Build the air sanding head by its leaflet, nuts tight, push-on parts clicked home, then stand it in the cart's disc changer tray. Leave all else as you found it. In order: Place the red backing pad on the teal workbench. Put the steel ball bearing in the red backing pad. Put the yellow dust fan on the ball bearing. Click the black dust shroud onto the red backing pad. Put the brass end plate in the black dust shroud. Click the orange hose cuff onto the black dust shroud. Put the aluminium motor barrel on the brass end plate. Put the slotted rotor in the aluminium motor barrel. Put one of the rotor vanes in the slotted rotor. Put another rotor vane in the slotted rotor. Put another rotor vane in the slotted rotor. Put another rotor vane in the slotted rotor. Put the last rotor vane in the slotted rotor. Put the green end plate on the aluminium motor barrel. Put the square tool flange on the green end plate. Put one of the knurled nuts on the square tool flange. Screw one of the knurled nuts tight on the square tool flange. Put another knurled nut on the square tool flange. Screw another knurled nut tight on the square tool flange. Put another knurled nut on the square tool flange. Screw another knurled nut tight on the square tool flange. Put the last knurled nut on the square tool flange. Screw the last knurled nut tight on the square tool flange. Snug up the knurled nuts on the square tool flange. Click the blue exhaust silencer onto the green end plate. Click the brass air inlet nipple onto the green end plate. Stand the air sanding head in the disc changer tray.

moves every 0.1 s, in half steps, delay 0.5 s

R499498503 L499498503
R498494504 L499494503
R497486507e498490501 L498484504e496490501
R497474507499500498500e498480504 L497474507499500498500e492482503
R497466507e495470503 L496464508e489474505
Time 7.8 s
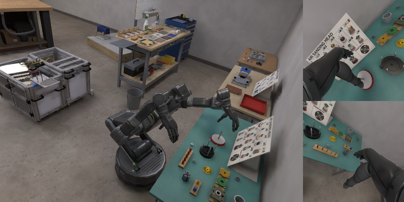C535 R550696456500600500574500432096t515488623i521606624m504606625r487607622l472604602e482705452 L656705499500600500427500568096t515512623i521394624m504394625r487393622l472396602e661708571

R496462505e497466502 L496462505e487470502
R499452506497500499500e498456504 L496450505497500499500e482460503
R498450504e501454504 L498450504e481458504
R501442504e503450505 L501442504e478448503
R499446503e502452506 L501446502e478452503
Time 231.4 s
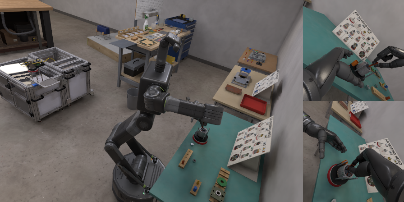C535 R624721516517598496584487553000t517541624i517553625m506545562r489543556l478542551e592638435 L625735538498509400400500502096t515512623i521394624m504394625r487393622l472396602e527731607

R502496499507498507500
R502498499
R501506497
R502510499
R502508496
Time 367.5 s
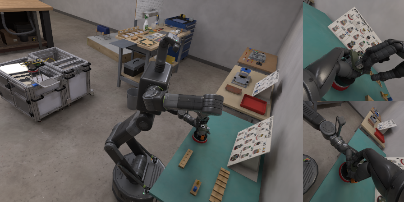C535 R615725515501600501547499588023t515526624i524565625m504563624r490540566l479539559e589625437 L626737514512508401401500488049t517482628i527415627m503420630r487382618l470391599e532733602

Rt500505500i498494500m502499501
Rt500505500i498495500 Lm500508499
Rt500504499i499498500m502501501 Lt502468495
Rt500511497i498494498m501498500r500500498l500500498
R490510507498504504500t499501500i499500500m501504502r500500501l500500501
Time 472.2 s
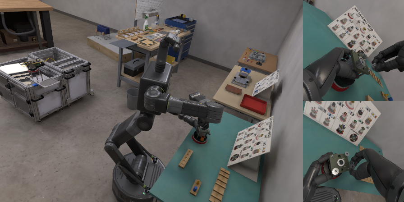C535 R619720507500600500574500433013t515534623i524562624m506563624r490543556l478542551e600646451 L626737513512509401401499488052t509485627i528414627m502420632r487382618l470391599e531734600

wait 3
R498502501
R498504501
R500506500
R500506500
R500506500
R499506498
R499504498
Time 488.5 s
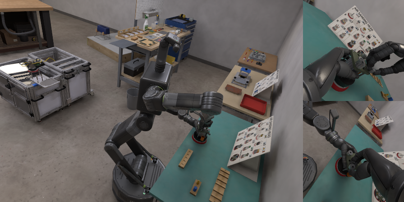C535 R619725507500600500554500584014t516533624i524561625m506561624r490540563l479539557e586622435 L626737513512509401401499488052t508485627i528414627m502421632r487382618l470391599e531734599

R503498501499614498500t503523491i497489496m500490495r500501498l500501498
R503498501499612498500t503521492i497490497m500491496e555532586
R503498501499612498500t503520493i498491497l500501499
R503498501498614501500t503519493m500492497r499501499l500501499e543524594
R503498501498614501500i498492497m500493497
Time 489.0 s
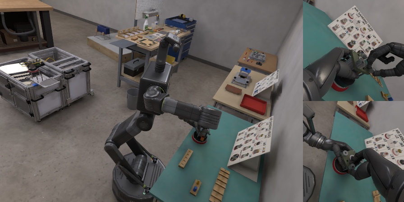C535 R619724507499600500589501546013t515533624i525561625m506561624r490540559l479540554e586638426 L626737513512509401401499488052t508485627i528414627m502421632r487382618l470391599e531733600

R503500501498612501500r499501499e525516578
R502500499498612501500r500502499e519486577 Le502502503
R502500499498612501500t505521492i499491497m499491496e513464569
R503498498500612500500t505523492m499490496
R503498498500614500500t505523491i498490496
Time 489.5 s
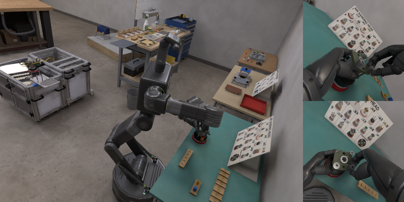C535 R619724507500600501585500447014t514532624i524560625m506561624r490541557l478541551e599648446 L626737513512509401401499488052t508485627i528414627m502420632r487382618l470391599e531733599

R503500498501614502500m500490495
R501500497501612502500e501510502
R501500497501612502500m500489495e499496491
R502500499502612499500t506525490i498489496
R501500497502616499500i498488496m499488495
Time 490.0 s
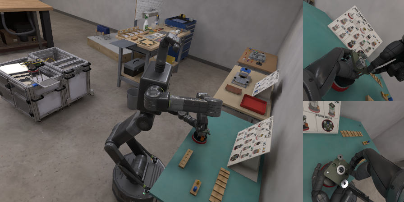C535 R619724507501600500499500400013t513533624i524560625m506561624r490543556l478542551e603647464 L626737513512509401401499488052t508485627i528414627m502420632r487382618l470391599e531734599

R501500497502616499500t505526490
R501500497502614499500
R501500497503606501500t504525490
R502498499503566501500
R502498499502528499500t504523491i498488496m501490495
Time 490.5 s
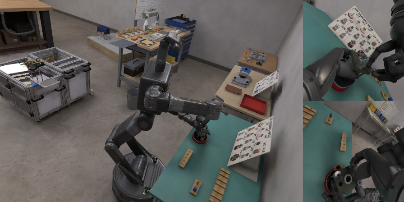C535 R619725507500600499414500449013t514533624i523561625m506561624r490543556l478542551e603652462 L626737513512509401401499488052t508485627i528415627m502421632r487382618l470391599e531733600

R501500502502506499500
Rt505521492i498489496
Rt503516495i499492498m500492497
Rt501506498i499497499m500497499
Rt499500500i500501500m499501500
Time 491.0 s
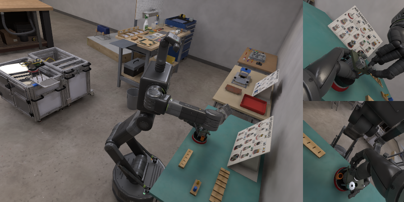C535 R619725506499600499407500536013t514533624i523561625m505561624r490543556l478542551e599655445 L626737513512509401401499488052t508485627i528415627m502421632r487382618l470391599e531733600

Rt499499500m499501500
Rt500498500i500502500m500502500
Rt500498500i500502500m500502500
Rt500497500i500503500m500504500
R499498498m500503500
Rt500497500m500501500r500499502l500499501
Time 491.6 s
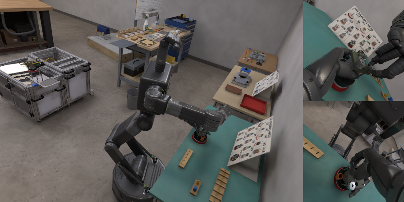C535 R619725507500600500408500538016t514532624i524563625m506562624r490543556l478542551e598655445 L626737513512509401401499488052t508485627i528415627m502421632r487382618l470391599e531733600

Rt501498500m501500500r500498506l501498505
R500498500500492500500m501501500r500499504l500499504
R500498500500454500500i500501500m501501501r500497504l501498504
R499498503500412500500m500501501r500498504l501498503
R499500503500390500500l501499503
R499500503499386498500
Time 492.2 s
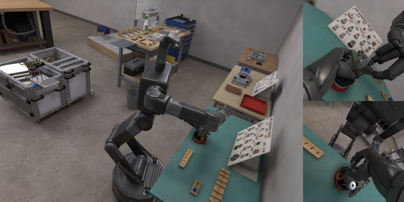C535 R619725506500600500408500538024t514528624i524566625m505566625r490543556l478542551e598655444 L626737513512509401401499488052t508485627i528415627m502421632r487382618l470391599e531733600

R500498500499386498500r500500502l500500501
R499498498498386501500r500501502l500500501
R499500498498388501500e503496522 Li498519500
R498498501499388498500 Li498518500
R498500501499386498500t499498501
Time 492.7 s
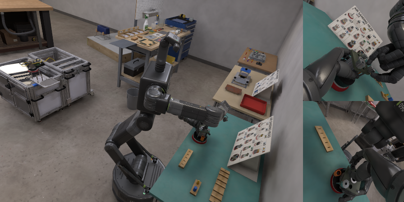C535 R620725507500600500401500487026t515527624i524567625m506567625r490539564l479538558e602655455 L626737513512509401401499488052t508485627i528415627m502421632r487382618l470391599e531733600

R498498501500386500500e496454498 Lt501470496i497519500m500511498
R499498498500386500500
R498498497500388500500
R498498497500388500500e487474453
R498498497500388500500
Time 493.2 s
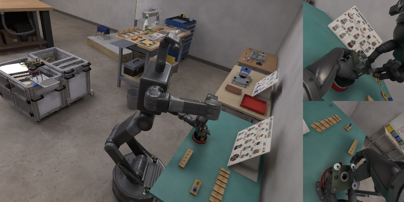C535 R620725507500600500460500408025t515528624i524567625m506567625r490540566l478539559e603652464 L626737513512509401401499488049t508483627i529415627m503423632r487382618l470391599e531734600

R498498497500388500500e475490415
R499498498500388500500
R501498497502388499500
R501498497502388499500
R501498497500388500500
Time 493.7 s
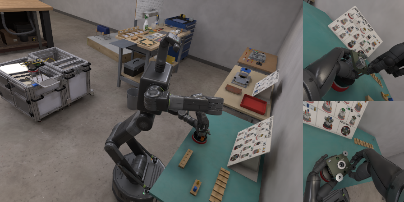C535 R619725507500600500559500419027t515526625i524567625m506567625r490540566l479539559e601641458 L626737513512509401401499487051t507484627i529414628m502422632r487382618l470391599e531733599

R502498499501388502500
R502498499503396501500e467444481 Lt502470497
R502498499503404501500e486430522
R504496499503430501500
R506496501502470499500
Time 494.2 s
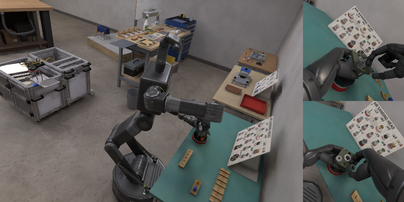C535 R619725507500600500600500509027t515526625i524567625m506567625r490540566l479539559e592636436 L626737513512509401401499488054t507486627i528414628m502420632r487382618l470391599e531733600

R504498499500494500500 Lt502470496
hold
hold
hold
hold
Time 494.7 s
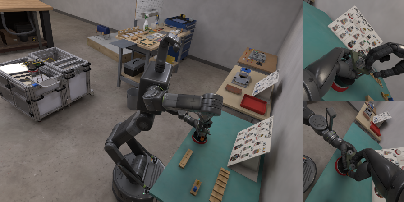C535 R618725506500600500556500583027t515526625i524567625m506567625r490540566l479539559e586622435 L626737513512509401401499487052t507485627i528414627m502422632r487382618l470391599e531733599

Rt500504500i500497500m500496500
Rt500506500i500496500m500495500
Rt500506500i500495500m500495500
Rt500505500i500495500m500495500
Rt501507498i499497499m500497499
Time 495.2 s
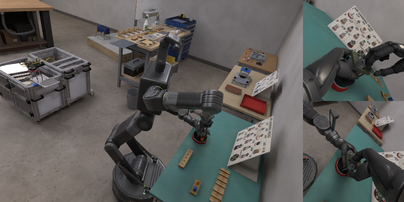C535 R619725506500600500553500585027t515526625i524567625m506567625r490540566l479539559e586620436 L626737513512509401401499488052t507485627i528415628m502422632r487382618l470391599e531733600

Rt502519493i498492497m500492496r500500497l500501498
R498500501500508500500t503528488i498487495m499489494l501500497
R498498504500538500500t502520493i498490497m499493497r500500497l501500497
R498498504500570500500t502516494i498491497m500496498r500500497l501501498
R499496503500592500500t505520493i498491497m500494498r500500497l500500498e510586469
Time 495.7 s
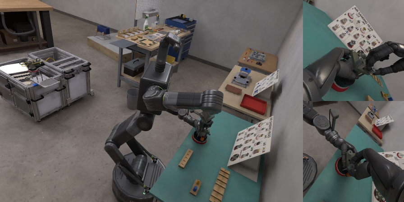C535 R619725506500600500553500585017t515531625i524563626m506562626r490540566l479539559e586620436 L626737513512509401401499488052t507485627i528415628m502422632r487382618l470391599e531733600

R501496504499602498500t506521492i499490497m500493497r500500497l500500498
R500496507499610498500r500500497l500500498
R502498506501614497500m500494497l500501498e554540574
R502498506499614498500t506520493i498491497m500495497r500501497l500501498
R502496506499614498500t507519493m500495498
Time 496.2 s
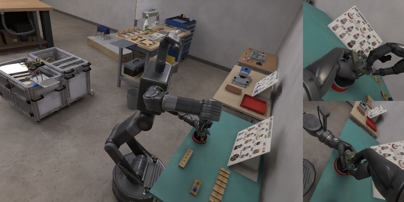C535 R619725506499600500574501568013t512533624i523562625m506559624r490540562l479539556e585631428 L626737513512509401401499488052t507485627i528415628m502422632r487382618l470391599e531733600

R503496505499614498500i498492497l500501499e538528590
R503496505499614498500t507518494m500495498r499501499l500501499
R505496504500614500500t508518494m500496498e521512576
R505498504500614500500e515486567
R507496503499614498500t508519493r500501499e511486561
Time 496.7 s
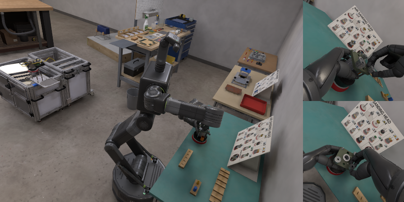C535 R619725506499600500597501477012t512533624i524561625m506559624r490541558l479540553e596644440 L626737513512509401401499488052t507485627i528415628m502422632r487382618l470391599e532733600

R506496501499614498500
R507496500500616500500t508521492i498489496m500493497r500501499
R506498498500614500500t508522492i498488496m500492497e501524502
R505496497500614500500t508522491e500510493
R505496497499614498500i498487495
